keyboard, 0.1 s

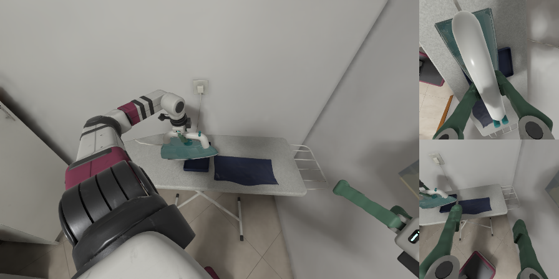R 299 289 126, 9 55 83, 90 31 -30, 100. L -117 515 535, 6 98 20, 6 -21 98, 17. Camera 1565, 0 70 71, 100 0 0

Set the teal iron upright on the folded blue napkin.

L> d21 f1 s5 x17
